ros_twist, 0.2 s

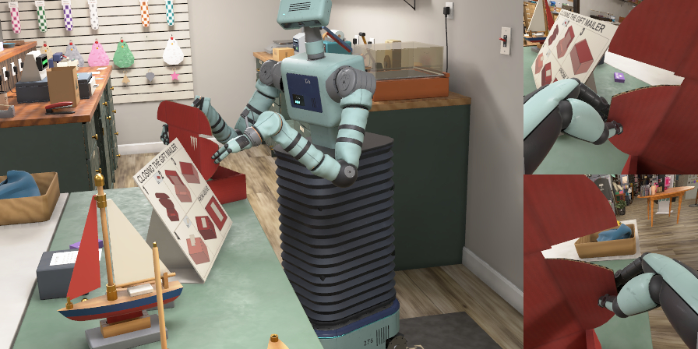R 586 -173 171, 48 66 -58, 81 -59 0, 0, tips 12 35 103, 18 43 106, 5 46 106. L 585 151 171, 49 -66 -57, -80 -60 0, 0, tips 11 -34 103, 18 -42 106, 2 -45 106. Base. Camera 1565 1934 664, -52 -81 -26, -83 55 -4

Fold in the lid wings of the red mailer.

right_twist: {linear: {x: -0.038, y: 0.023, z: 0.003}, angular: {x: 0.00, y: -0.01, z: -0.67}}
right_gripper: {position: 0.000}
right_thumb: {thumb_x: 0.000, thumb_y: 0.000, thumb_z: 0.000}
right_index: {index_x: 0.000, index_y: 0.000, index_z: 0.000}
right_middle: {middle_x: 0.000, middle_y: 0.000, middle_z: 0.000}
left_twist: {linear: {x: -0.037, y: -0.028, z: -0.001}, angular: {x: 0.00, y: 0.00, z: 0.62}}
left_gripper: {position: 0.000}
left_thumb: {thumb_x: 0.000, thumb_y: 0.000, thumb_z: 0.000}
left_index: {index_x: 0.000, index_y: 0.000, index_z: 0.000}
left_middle: {middle_x: 0.000, middle_y: 0.000, middle_z: 0.000}
cmd_vel: {linear: {x: 0.000, y: 0.000}, angular: {z: 0.00}}
